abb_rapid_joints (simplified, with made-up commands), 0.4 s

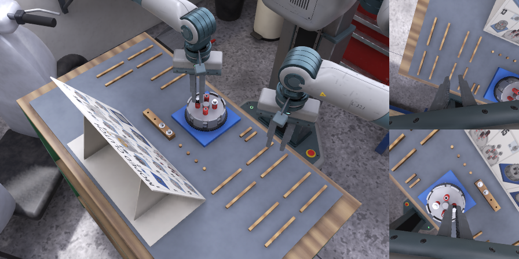R joints 88 17 -92 110 -93 88 -130, 506 8 115, 0 0 -100, 69 -72 0, 9. L joints 82 57 -76 126 90 -98 98, 488 288 160, 0 0 -100, 50 -87 0, 24. Torso joints 738. Camera 976 531 909, -39 -45 -81, -75 66 -1
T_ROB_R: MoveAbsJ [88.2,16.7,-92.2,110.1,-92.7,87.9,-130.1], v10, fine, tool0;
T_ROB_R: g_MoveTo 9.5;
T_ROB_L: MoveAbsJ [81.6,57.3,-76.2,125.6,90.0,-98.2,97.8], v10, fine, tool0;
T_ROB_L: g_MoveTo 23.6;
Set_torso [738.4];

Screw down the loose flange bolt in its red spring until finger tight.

T_ROB_R: MoveAbsJ [87.0,16.6,-90.9,109.9,-93.4,89.3,-74.5], v20, fine, tool0;
T_ROB_R: g_MoveTo 0.2;
